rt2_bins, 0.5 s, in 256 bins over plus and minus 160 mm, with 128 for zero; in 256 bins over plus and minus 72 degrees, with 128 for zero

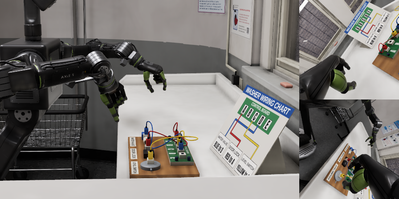R 360 -292 1076, 34 3 -94, -7 100 0, 25, tips 15 19 124, 15 75 125, 6 44 74, -10 40 65, -21 39 59. L 500 238 1063, 27 11 -96, -94 26 -23, 26, tips 15 -19 124, 15 -75 126, 6 -43 75, -10 -40 66, -21 -39 60. Base. Camera 491 -1819 1478, -1 98 -22, 100 1 0

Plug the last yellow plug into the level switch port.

1 128 128 128 128 128 128 189 128 128 128 128 128 128 128 128 128 128 128 128 128 128 128 128 128 128 128 128 128 187 128 128 128 128 128 128 128 128 128 128 128 128 128 128 128 128 128 128
